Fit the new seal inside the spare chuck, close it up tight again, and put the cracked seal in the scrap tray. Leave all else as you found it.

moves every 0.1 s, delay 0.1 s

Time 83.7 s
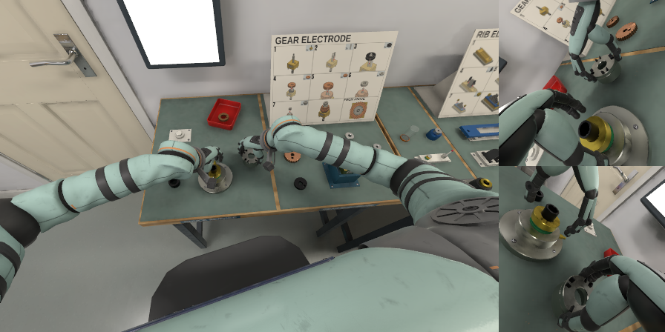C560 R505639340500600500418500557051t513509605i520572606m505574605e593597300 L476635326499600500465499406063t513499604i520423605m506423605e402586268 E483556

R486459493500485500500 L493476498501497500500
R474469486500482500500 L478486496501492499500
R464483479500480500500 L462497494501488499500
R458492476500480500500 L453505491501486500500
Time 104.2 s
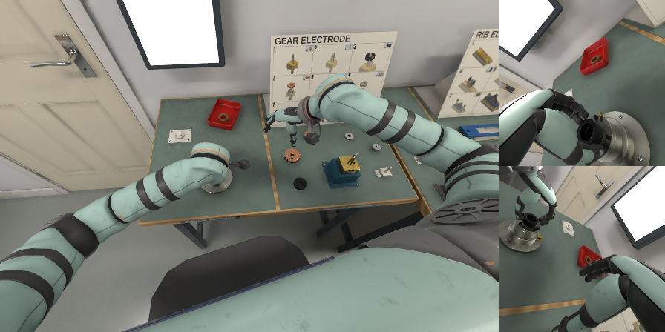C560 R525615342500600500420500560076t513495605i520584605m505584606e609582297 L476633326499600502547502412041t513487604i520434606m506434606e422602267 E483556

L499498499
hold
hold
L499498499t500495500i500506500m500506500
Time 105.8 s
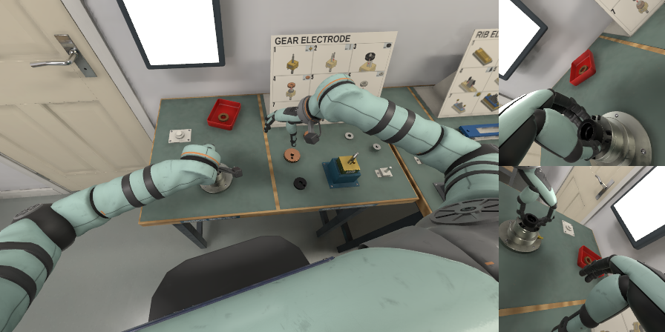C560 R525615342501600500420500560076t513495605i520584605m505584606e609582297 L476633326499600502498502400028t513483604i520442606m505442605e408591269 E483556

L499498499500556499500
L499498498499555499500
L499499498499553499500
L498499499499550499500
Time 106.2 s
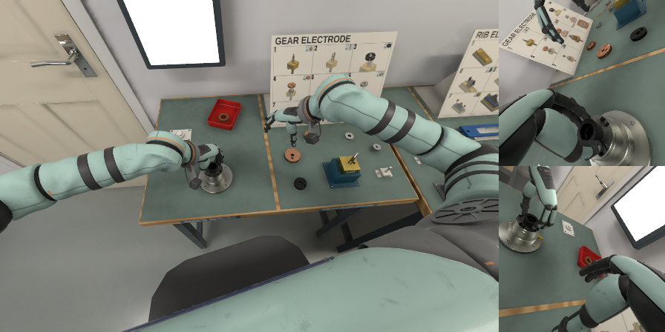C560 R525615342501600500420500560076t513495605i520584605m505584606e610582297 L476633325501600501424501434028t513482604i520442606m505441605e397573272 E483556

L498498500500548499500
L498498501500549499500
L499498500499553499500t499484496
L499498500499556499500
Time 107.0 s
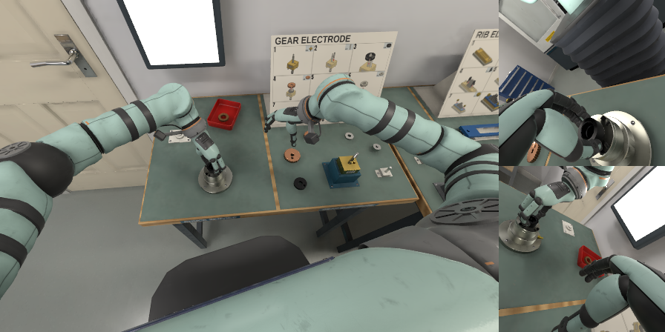C560 R525615342501600500420500560076t513495605i520584605m505584606e609582297 L475633325502600497437503578028t514482604i520441606m505441605e425572288 E483556

L500499499500556501500
L500498499500556501500
L500498500500556501500
L500498500500548501500e529491501
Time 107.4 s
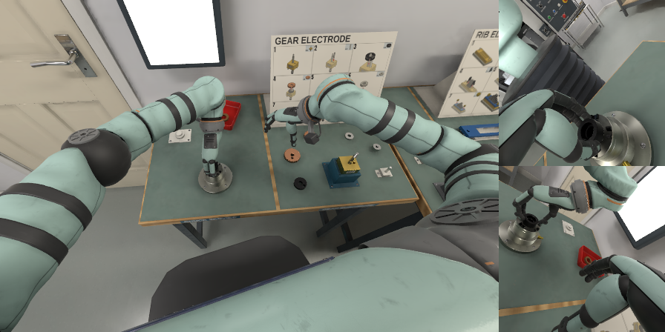C560 R525615342501600500420500560076t513495605i520584605m505584606e609582297 L475633326500600496516504599028t512481604i521441606m505440605e447570291 E483556

L500498499500537501500
L500498499500523501500
L500498499500510500500
hold
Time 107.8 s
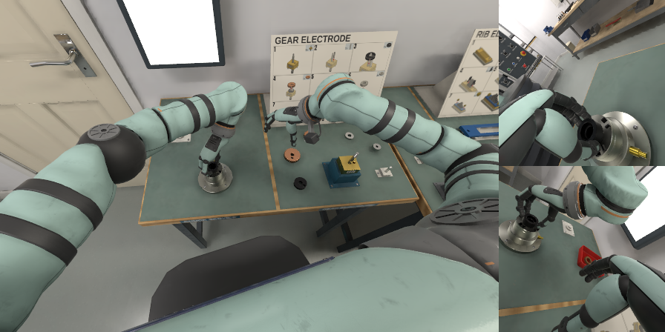C560 R525615342501600500420500560076t513495605i520584605m505584606e609582297 L475633326498600496551504586028t511481604i521441606m505440605e450568291 E483556

Lt501485497i498511497
Lt501486497
Lt501493499i499505499m500505499
L500498499501498500500t500500499i501500500m500500501
L500498499501483500500t500501500i500499500m500499500
L500498499500461500500t500502500i500498500m500499500
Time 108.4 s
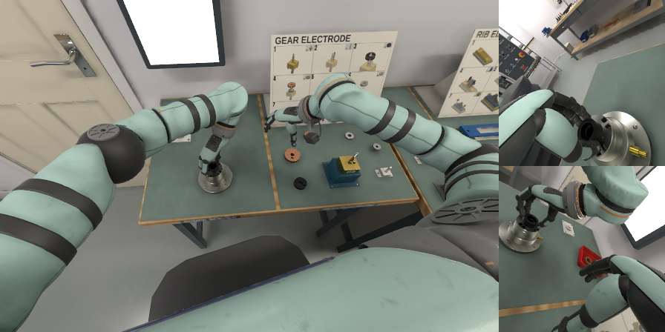C560 R525615342501600500420500560076t513495605i520584605m505584606e609582297 L475633326498600497547503588030t512482604i521440606m505439606e449568291 E483556

L499498499500447500500t500502500i499498500m500498499
L498498498500443500500t500503500i500497500m500497499
L498498498500442500500t500503500i499495499m500495499
L498498498500442499500t501503500m500497499
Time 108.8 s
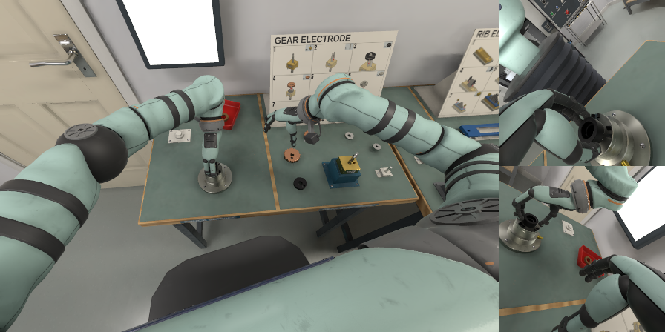C560 R525615341500600500420500560076t513495605i520584605m505584606e609582297 L475632325500600497470503595036t511485604i521437606m505436605e433569290 E483556

L498498498500442499500i499498500m500499500
L499497498501442499500
L499498498501442499500
L499498499501442499500i500501500
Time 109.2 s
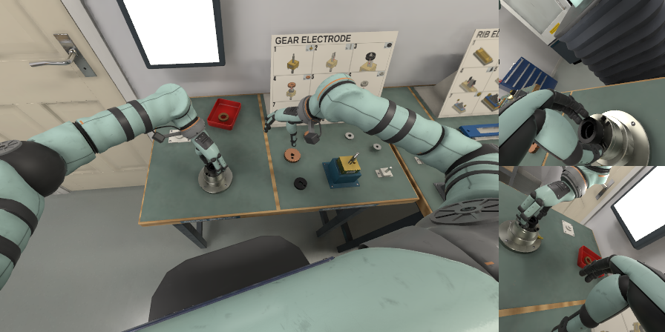C560 R525615341500600500420500560076t513495605i520584605m505584606e610582297 L475632325501600499407501538040t512487604i520434606m505434605e409571281 E483556

L500498499501445499500
L500499498501451499500t500500501
L500499497500455498500e485493491
L502498496500455498500e491526482
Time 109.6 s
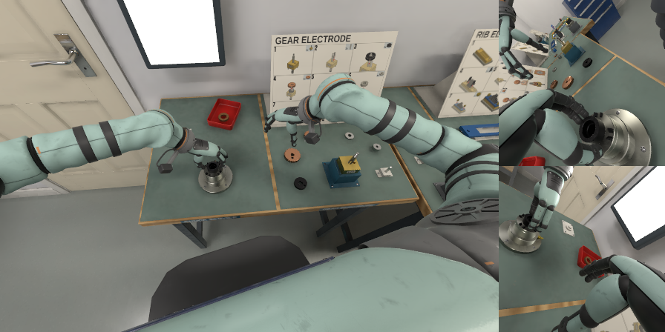C560 R525615342501600500420500560076t513495605i520584605m505584606e610582297 L475633325500600501405501468040t512487604i520434606m505434605e399566276 E483556

L502498497501453499500e500546479
L499498499502449500500
L499499499502445500500
L500499500502442501500
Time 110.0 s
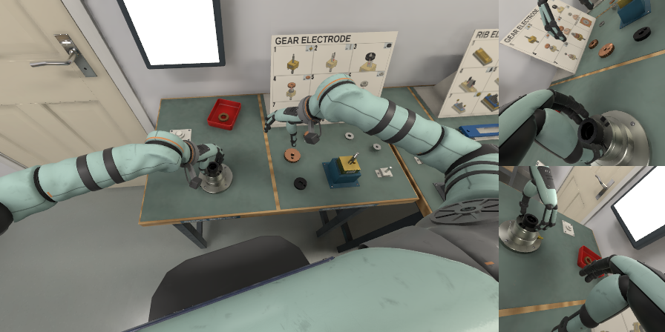C560 R525615342501600500420500560076t513495605i520584605m505584606e610582297 L476633325501600501459501409040t512487605i520434606m505434605e401585269 E483556

L501498500502441501500
L501498499502449502500
L501498498501463502500
L500498498501478502500
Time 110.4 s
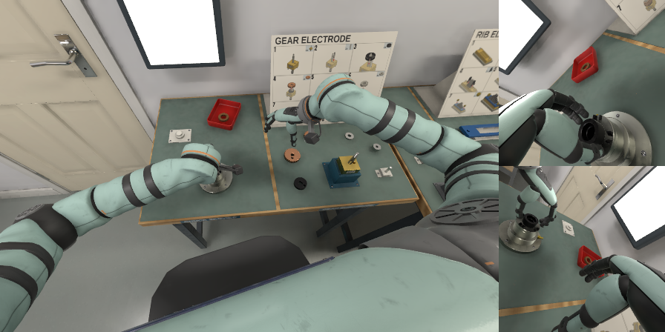C560 R525615342501600500420500560076t513495605i520584605m505584606e609582297 L476633326500600502531502405040t512487605i520434606m505434605e416597268 E483556

L499499498501491501500
hold
hold
L500498499500500501500t500499500i500501500
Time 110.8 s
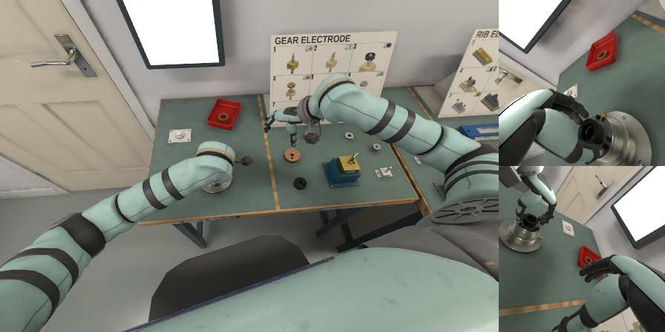C560 R525615342501600500420500560076t513495605i520584605m505584606e609582297 L476633326499600503549503413040t512487605i520434606m505434605e423602267 E483556

Lt500494500i500506500m500505500
L500498499500501500500
L500499499i500506500m500505500
L499499499500501500500t500500499i500506500m500505500
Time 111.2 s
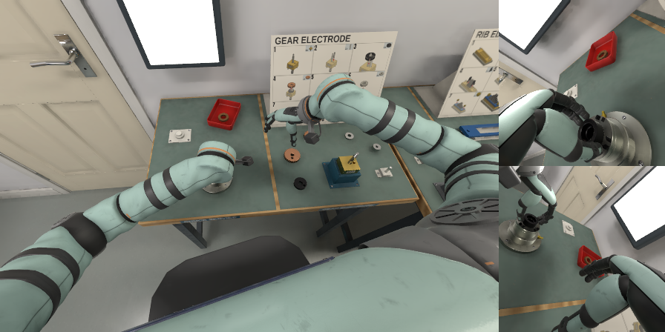C560 R525615342500600500420500560076t513495605i520584605m505584606e609582297 L476633326498600503548503412032t512484605i520439606m505438605e423602267 E483556

L499499499500502500500i500506500m500502500
Lt501492498i499503499m500502499
L500499498500502500500t501485497i499504498m500504498
L500498498500504500500t502480496i499507498m500506498
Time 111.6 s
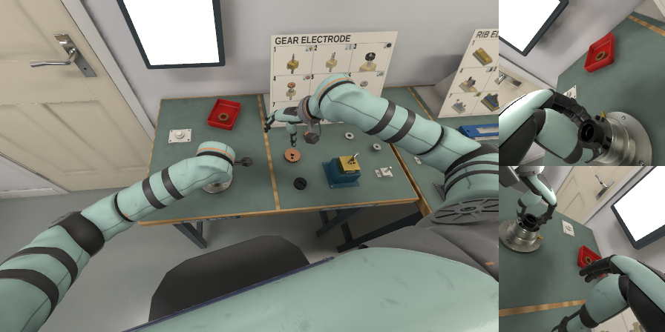C560 R525615342501600500420500560076t513495605i520584605m505584606e609582297 L476633326498600502546503411030t512484604i520442606m505440605e423601267 E483556

L499498499500509500500i499508498
L499498499500517500500t501483496m500507498e477483506
L499498500500533499500
L499499500499548499500
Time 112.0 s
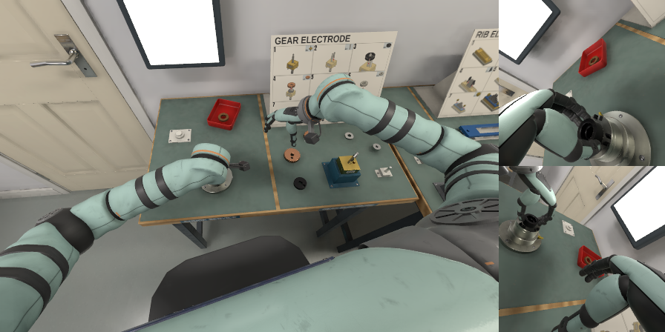C560 R525615342500600500420500560076t513495605i520584605m505584606e609582298 L476633326498600503526503404028t513482604i520441605m505440605e413594269 E483556

L499499499500554499500
L499498499500556499500
L499498499499555499500
L499499499499553499500
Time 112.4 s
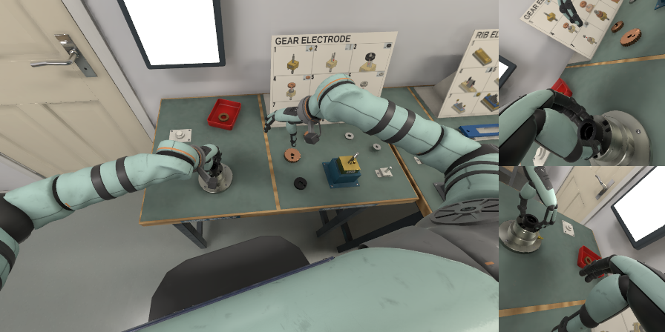C560 R525615342501600500420500560076t513495605i520584605m505584606e610582297 L477633325500600502448502415028t513482604i520441605m506440605e398578270 E483556

L499498500499551499500
L498498501500549499500
L499498501500549499500
L499498500499553499500
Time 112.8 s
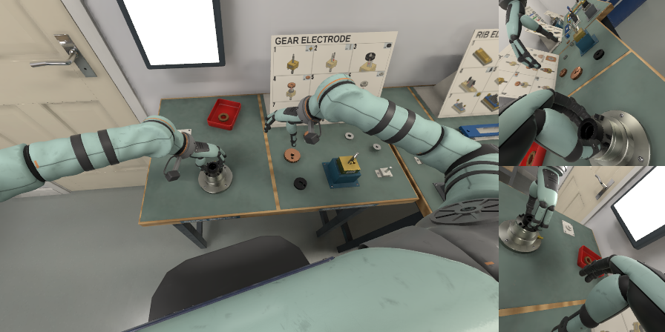C560 R525615342501600500420500560076t513495605i520584605m505584606e609582297 L475633325501600501403501475028t514481604i520441605m506440605e400570276 E483556

L500498500499555499500t498484496i499509498
L500498500499556499500
L501498500499556499500
L501498499500556500500
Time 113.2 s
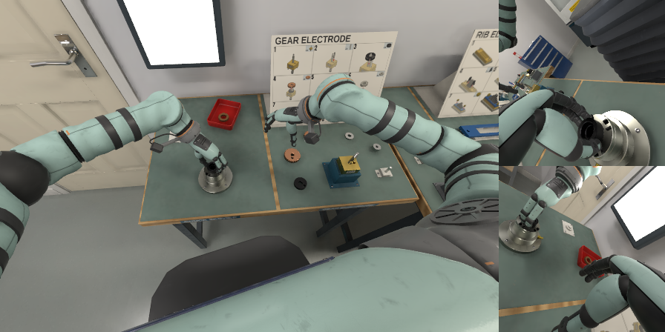C560 R525615342501600500420500560076t513495605i520584605m505584606e610582297 L475633325502600498416503554028t513481604i521440605m506440605e419572285 E483556

L501498499500556500500
L501498499500556500500
L501498499500556501500
L501498499500555501500e546493501
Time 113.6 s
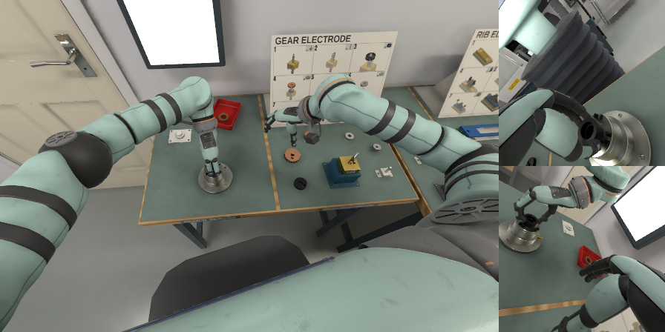C560 R525615342501600500420500560076t513495605i520584605m505584606e610582297 L475633326501600497475504597028t513481604i521440605m506440605e438570290 E483556

L500497499500548501500e529491501
L500497499500537501500
L500498499500523500500
L500497499501510500500
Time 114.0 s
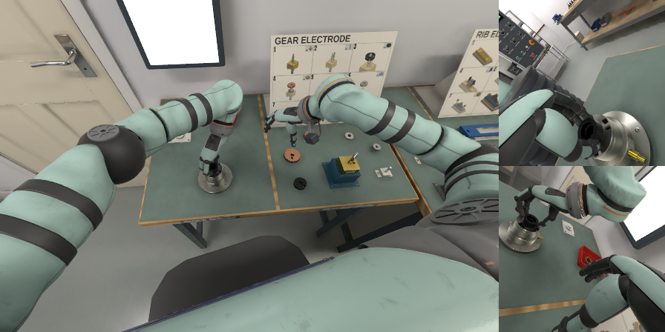C560 R525615342501600500420500560076t513495605i520584605m505584606e609582297 L475633326498600496543504590028t513480604i521440606m506439605e450568291 E483556

hold
hold
Lt500487497
L500498499500499500500t500494499i499505499m500504499
L500498499500494500500t500501500i500499500m500500501
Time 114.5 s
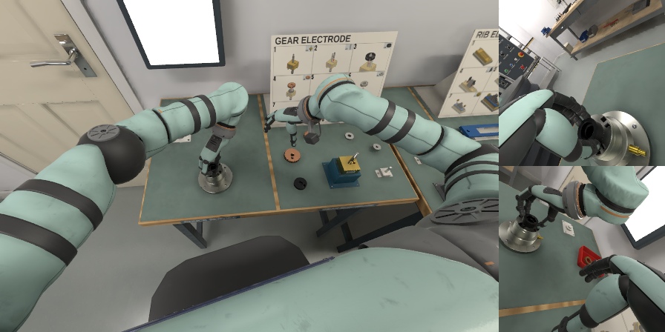C560 R525615342501600500420500560076t513495605i520584605m505584606e609582297 L475633326498600497551503586028t512480604i521440606m506439605e450568291 E483556

L500497499500475500500m500499500
L500497499500454500500t500501500i500498500m500499500
L499498498500444500500t500502500i500498500m500498499
L498498498500442500500t500504500i500497500m500497500
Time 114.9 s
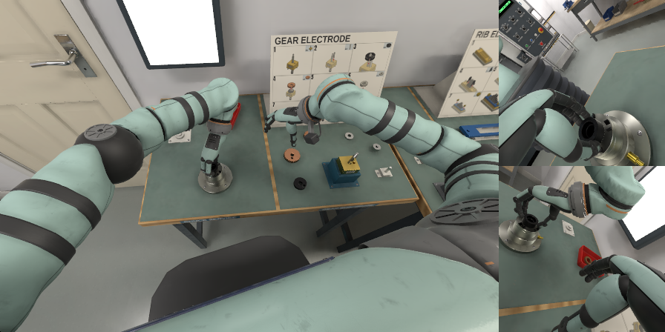C560 R525615342500600500420500560076t513495605i520584605m505584606e609582297 L475632326499600497505503600032t512482604i521437606m506437606e443568291 E483556

L498498498500442499500t501505500i499496500
L498499498501442499500i499498500m500498500
L498499498501443499500
L499498498500442499500
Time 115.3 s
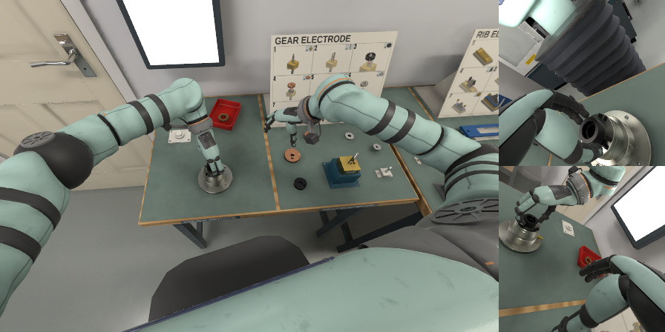C560 R525615341500600500420500560076t513495605i520584605m505584606e610582297 L475633325501600498426502567040t513487604i520434606m506434606e418571285 E483556

L499498498500442499500
L499498498501443499500
L500498498501449499500
L500498498501455499500
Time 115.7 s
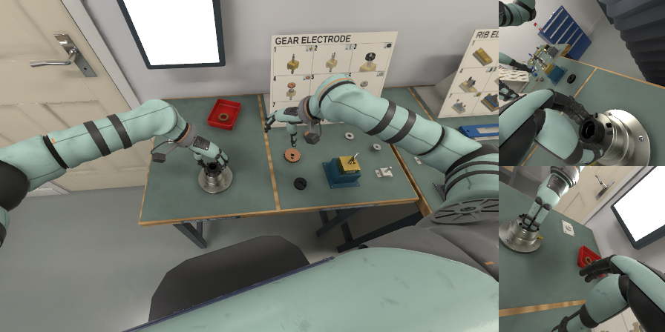C560 R525615342500600500420500560076t513495605i520584605m505584606e610582297 L475633325501600500401501487041t513487604i520434606m506434605e400569276 E483556

L501499497501457499500e487497491
L503499496501456499500e494531482
L502499498501453499500e503547480
L499498500502447500500
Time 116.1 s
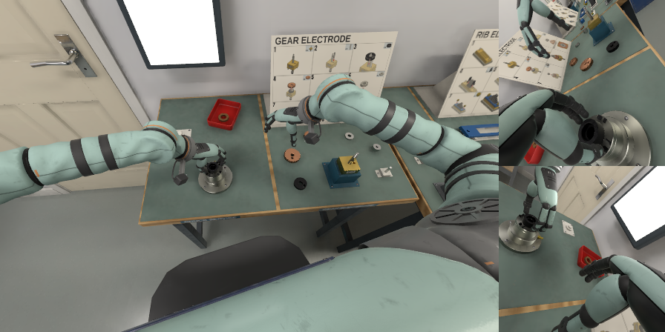C560 R525615342500600500420500560076t513495605i520584605m505584606e610582297 L476633325501600500431501428041t513487604i520434606m506434605e398577270 E483556

L499498500502443501500
L500498499502442501500
L501498499502443501500
L501498499502454502500
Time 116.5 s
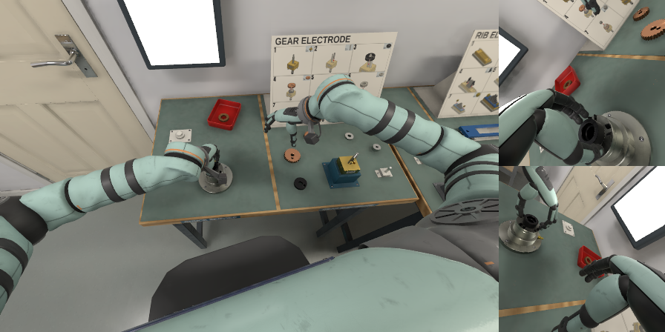C560 R525615342501600500420500560076t513495605i520584605m505584606e610582297 L477633326501600502509502400041t513487604i520434606m506434605e413594269 E483556

L500499499501467502500
L499499498501482501500
L499498498501494501500
hold
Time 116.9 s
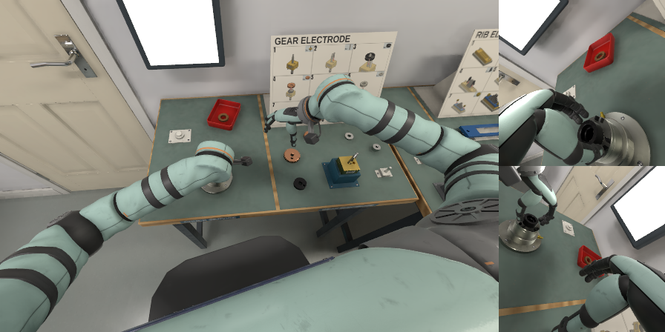C560 R525615342500600500420500560076t513495605i520584605m505584606e609582297 L476633326499600503549503413041t513487604i520434606m506434605e423602267 E483556

L499499498500500501500
hold
Lt500497500i500503500m500503500
Lt500495501i500506500m500506500
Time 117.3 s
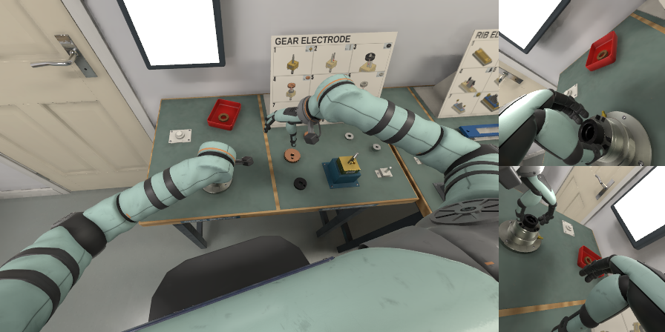C560 R525615342501600500420500560076t513495605i520584605m505584606e609582297 L476633326498600503549503413040t513487604i520434606m506434605e424602267 E483556

L500498499500501500500t500495501
Lt500495500i500506500m500506500
L499499499500501500500t500500499i500506500m500506500
L499499499500502500500i500507499m500501499
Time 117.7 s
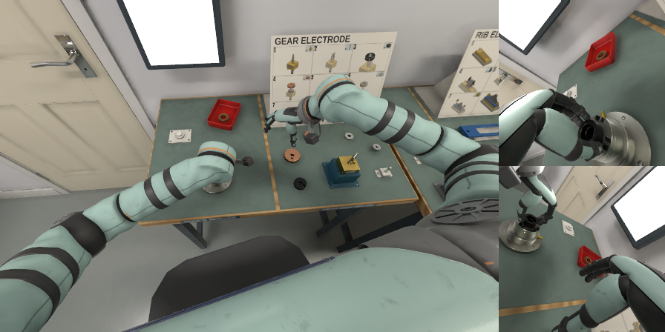C560 R525615342501600500420500560076t513495605i520584605m505584606e609582297 L477633326498600502548503412031t513483605i520440606m506440606e423602268 E483556

Lt500492499i499503499m499503499
L500499498500502500500t501484497i499505498m499505498
L499498498500503500500t501481496i499506498m499507498
L499498498500509500500t500485497m500506498e487490505
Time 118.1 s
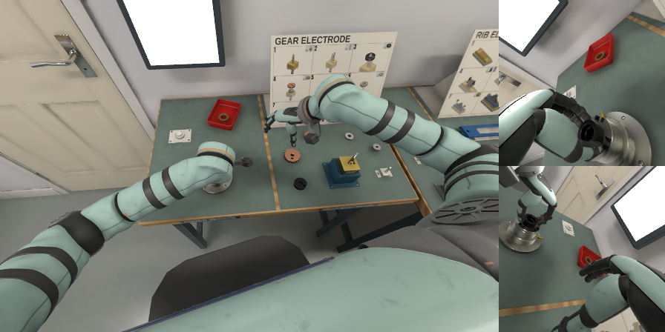C560 R525615342501600500420500560076t513495605i520584605m505584606e609582297 L477633326498600502546503411029t513483605i520442605m505441605e423601268 E483556

L499498498500517500500m500507498
L498498499500532499500t499485497i499508498
L498498499500548499500t499484496i499509498m500508497
L499498498500556499500t500481495m500509497
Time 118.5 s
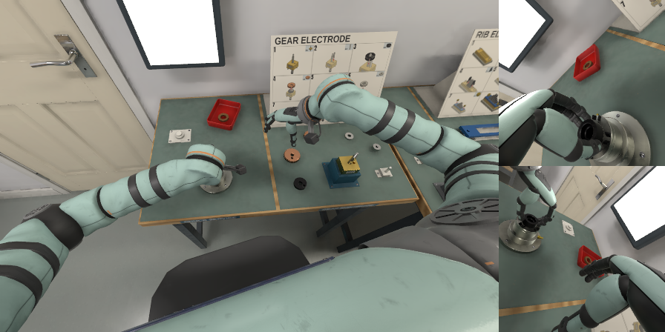C560 R525615342500600500420500560076t513495605i520584605m505584606e609582297 L476633325499600503509503400028t514482605i520442605m505441605e407591269 E483556

L499499498499558499500
L498499499499555499500t500482495
L499499499499551499500i498509498e487455514
L498498500500548499500
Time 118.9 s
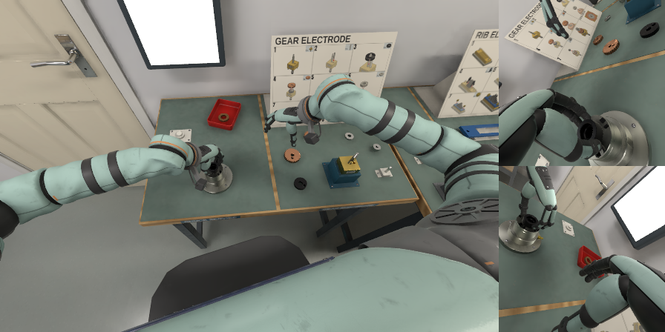C560 R525615342501600500420500560076t513495605i520584605m505584606e610582297 L477633325501600501431501427028t513481604i521442605m505440605e397573272 E483556

L498498501500546499500e507483513
L498498501500546499500
L499498501499551499500
L500498501499556499500t497483495i499510497
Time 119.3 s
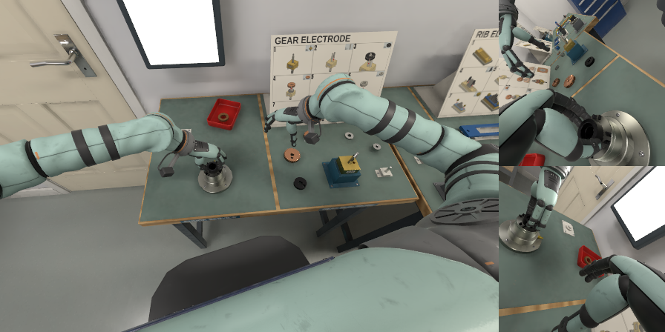C560 R525615342501600500420500560076t513495605i520584605m505584606e609582298 L475633325501600500400501490028t515481604i520441606m505440605e403571278 E483556

L500498501499557499500
L501498501499556499500
L501498500500547500500
L501498500500538500500
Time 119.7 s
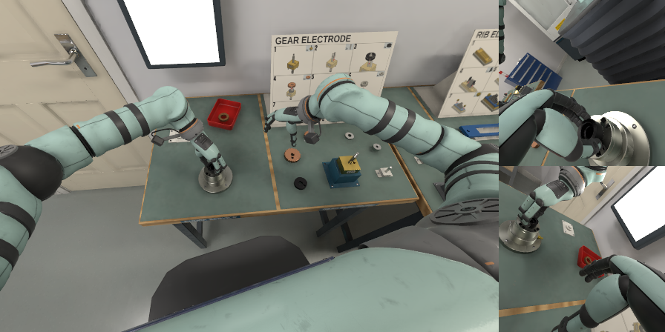C560 R525615342501600500420500560076t513495605i520584605m505584606e610582297 L475633325502600497426504567028t515481604i520441605m505440605e423572287 E483556

L501498500500534500500
L501498499500533501500
L501498499500532501500t496484496
L501497500500530500500
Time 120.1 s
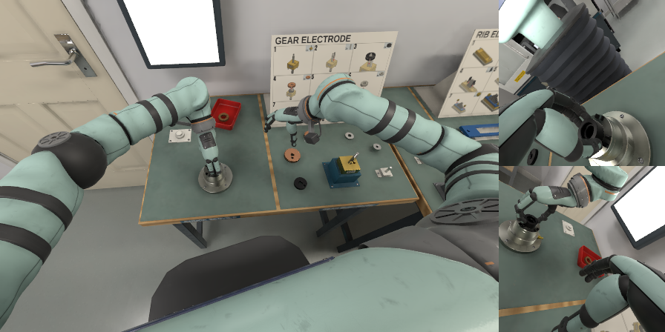C560 R525615342501600500420500560076t513495605i520584605m505584606e610582297 L475633326501600496468504595028t515481604i520441605m505440605e438570290 E483556

L500497499501519500500
hold
L499498499500502500500t494484496i499512497
hold
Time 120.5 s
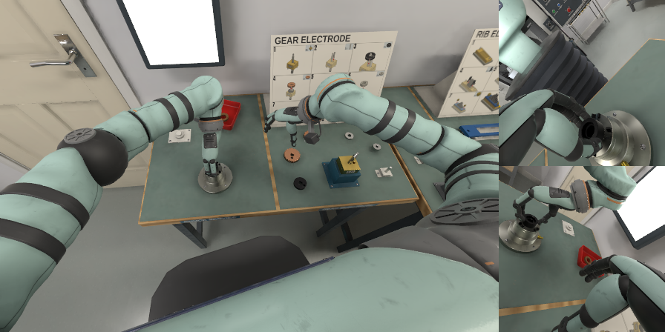C560 R525615342501600500420500560076t513495605i520584605m505584606e609582297 L475633326500600497490503599028t515481604i520440605m505441605e442570291 E483556

hold
L500498499500510501500
L500498499500519500500
L500498499500522500500t493484496m501509497
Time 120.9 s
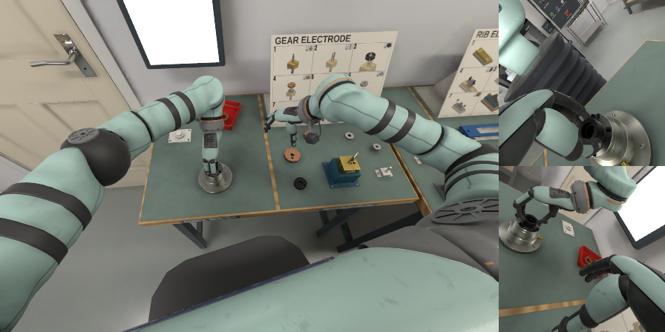C560 R525615342501600500420500560076t513495605i520584605m505584606e610582297 L475633326500600496499504600028t515480604i521440605m504441605e445570291 E483556

L499498499500521500500
L499498499500514500500
L498498499
hold
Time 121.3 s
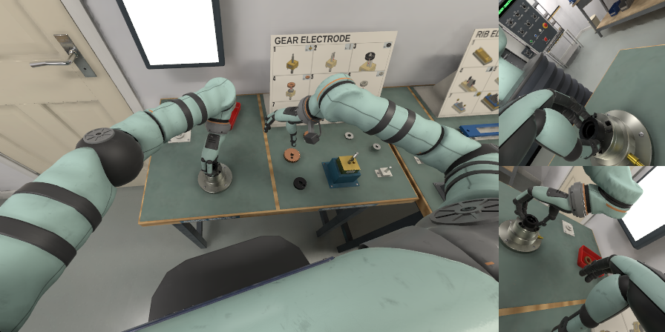C560 R525615342500600500420500560076t513495605i520584605m505584606e609582297 L475633326499600496522504598028t513481604i521440605m505441605e448570291 E483556

hold
L498498499501511500500e506495502
L498498499501520500500
L497498500500523501500t501485496i498513497
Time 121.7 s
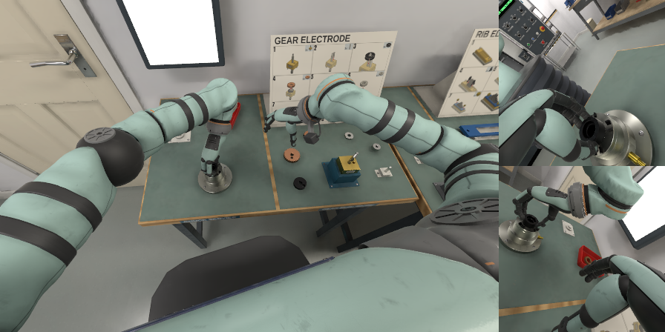C560 R525615342500600500420500560076t513495605i520584605m505584606e609582298 L476633326499600496528504596026t509480604i521440605m505442605e448569291 E483556

L496498500500521501500e505497501
L496498501500513500500t504486497m501506498
hold
hold
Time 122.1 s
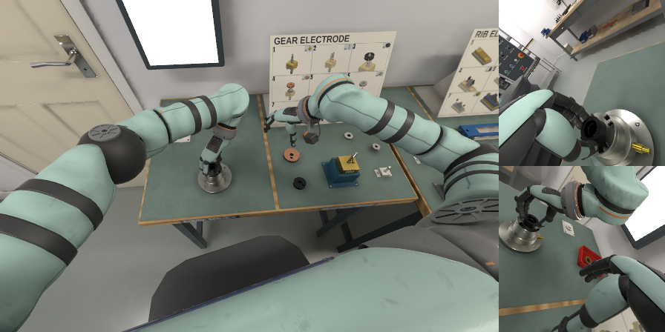C560 R525615342500600500420500560076t513495605i520584605m505584606e608582298 L476633326498600496553504585026t510480604i519439605m505443605e449568292 E483556

hold
Lt502488498i499511498m500504499
Lt500496499i500504499m500501499
Lt500501500i500499500m500499500
Lt500501500i500499500m500499500
Lt501502500i500498500m500499500
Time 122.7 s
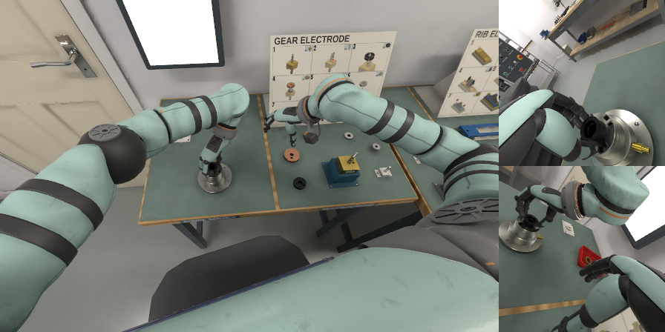C560 R525615342500600500420500560076t513495605i520584605m505584606e609582298 L475633326498600497553504585029t509481604i519438606m505441605e449568291 E483556

Lt501502500i500498500m500499500
Lt502506500i500495500m501495500
Lt503511500i500490500m501489499
Lt502515500i501486500m501481499
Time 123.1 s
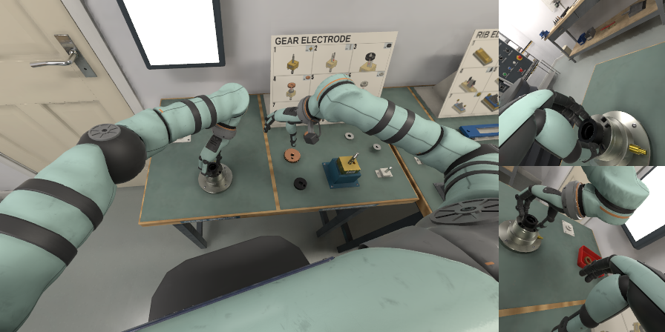C560 R525615342501600500420500560076t513495605i520584605m505584606e609582297 L475633326498600497553504584035t510484604i519436606m505438606e450568291 E483556

Lt502517500i501483500m500482500
Lt501516500m500485500
Li500492499
hold
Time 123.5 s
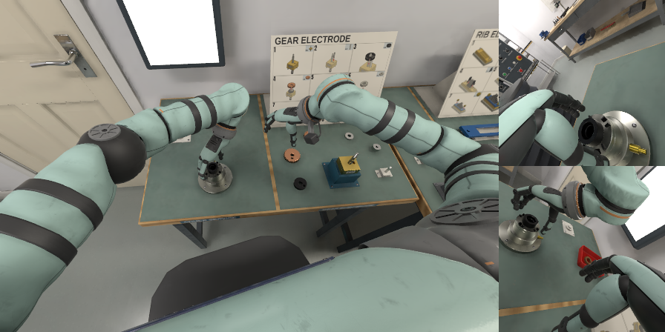C560 R525615341501600500420500560076t513495605i520584605m505584606e609582297 L475633326498600497553504584076t512505605i520416606m506416605e450568291 E483556

hold
hold
L499498498
L499496498
L499489499501495500500
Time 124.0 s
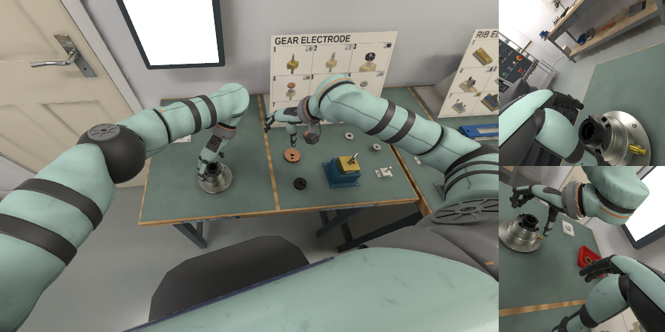C560 R525615341501600500420500560076t513495605i520584605m505584606e609582297 L475632326498600497553504584081t512508604i520414605m506414605e449567291 E483556

L498483498501489500500
L493480495500481500500
L488478492500475499500
L484481489501473499500
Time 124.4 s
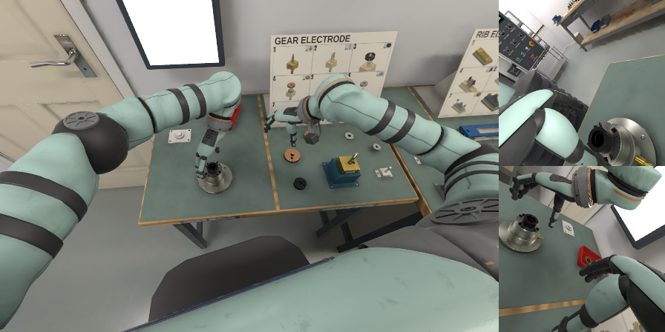C560 R525615341500600500420500560076t513495605i520584605m505584606e609582297 L473626325498600498534503594081t512508604i520414605m506414605e444563292 E483556

L482484488501472500500
L482486488500472500500
L482486488500472499500
L481485487500472499500
